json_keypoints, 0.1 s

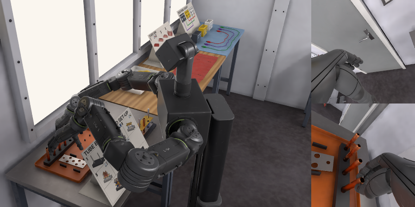R 599 -377 951, 0 0 -100, 88 47 0, 6, tips 13 30 104, 20 51 106, 5 45 104, -8 34 51, -18 33 46. L 493 166 1297, 0 0 -100, -100 0 0, 81, tips 13 10 103, 18 -89 104, 3 -90 105, -11 -90 102, -24 -88 86. Base. Camera 322 1102 2071, -13 -84 -53, -99 12 4
{"right": {"points": [599.0, -376.5, 1071.0, 587.7, -382.9, 951.0, 610.5, -370.8, 951.0], "thumb": [12.7, 29.7, 104.0], "index": [19.7, 50.8, 105.8], "middle": [4.5, 45.4, 104.5], "ring": [-8.3, 33.6, 51.0], "little": [-17.7, 32.9, 46.4]}, "left": {"points": [493.4, 165.5, 1417.0, 442.9, 165.5, 1297.1, 543.5, 165.5, 1296.9], "thumb": [12.7, 10.4, 103.3], "index": [17.7, -89.1, 104.2], "middle": [3.4, -89.6, 105.2], "ring": [-10.5, -90.1, 102.1], "little": [-23.7, -87.9, 85.7]}, "base": [0.0, 0.0, 0.000]}

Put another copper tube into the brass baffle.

{"right": {"points": [599.2, -376.6, 1070.8, 590.5, -381.6, 950.9, 608.1, -372.2, 950.8], "thumb": [13.7, 36.7, 101.2], "index": [18.7, 44.3, 103.8], "middle": [5.0, 43.9, 103.6], "ring": [-8.3, 33.6, 49.4], "little": [-17.4, 32.9, 45.2]}, "left": {"points": [493.6, 165.5, 1417.0, 443.0, 165.6, 1297.1, 543.6, 165.6, 1296.8]}, "base": [0.2, 0.0, 0.000]}
